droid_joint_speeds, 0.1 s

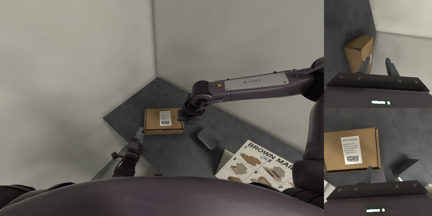R joints 105 36 -122 116 -60 -14 -15, 453 -134 157, 26 1 -97, 3 -100 0, 34. L joints -28 39 -50 123 48 -1 -77, 382 113 148, 97 -19 -17, 17 0 98, 45. Torso joints 855. Base. Head 0 53. Camera 128 -1 708, 60 0 -80, 0 -100 0

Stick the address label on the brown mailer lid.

[0.38, 0.84, -0.11, 0.35, -0.14, 0.13, -0.51, 0.69, 0.00, 0.00, 0.00, 0.00, 0.00, 0.00, -0.01, 0.59, -0.002, 0.000, 0.000, 0.00, 0.00, 0.00]
